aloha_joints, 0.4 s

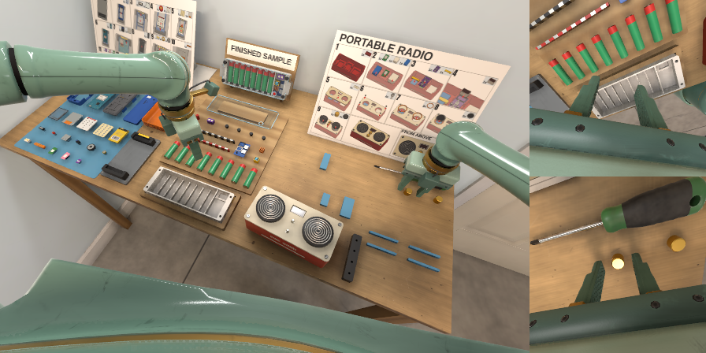R joints 56 38 -73 62 91 -83 62, 512 -329 24, 0 0 -100, -25 -97 0, 39. L joints 85 46 -105 96 104 -82 24, 468 256 139, 1 0 -100, -79 -62 -1, 50. Torso joints 415. Base. Camera 110 12 637, 52 9 -85, 17 -99 0
[1.487, 0.807, -1.833, 1.668, 1.822, -1.435, 0.414, 0.46, 0.980, 0.666, -1.278, 1.087, 1.594, -1.452, 1.087, 0.36, 0.415, 0.000, 0.000, 0.000]

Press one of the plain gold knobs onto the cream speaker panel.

[1.487, 0.807, -1.833, 1.668, 1.823, -1.435, 0.414, 0.46, 0.967, 0.647, -1.278, 1.053, 1.574, -1.424, 1.066, 0.28, 0.415, 0.000, 0.000, 0.000]
